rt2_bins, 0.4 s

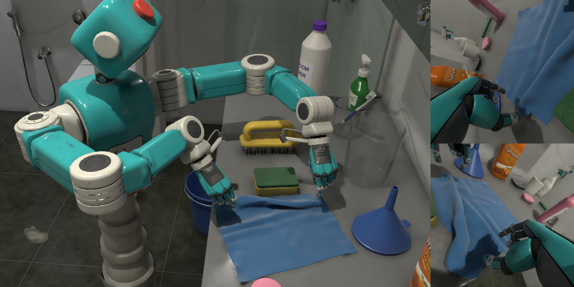R 311 104 55, 2 28 -96, 99 -11 -1, 22, tips 10 9 82, 10 53 83, 4 29 49, -6 27 42, -14 26 39. L 410 275 56, 7 10 -99, -79 61 0, 21, tips 10 -10 82, 10 -52 83, 4 -29 49, -6 -27 43, -14 -26 39. Camera 789 -336 654, -62 53 -58, 65 76 1

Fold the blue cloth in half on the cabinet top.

0 150 117 121 108 130 82 170 128 128 128 128 128 128 128 128 128 128 128 129 128 128 129 140 122 120 133 125 164 171 128 128 128 128 129 128 128 128 128 128 128 128 128 128 128
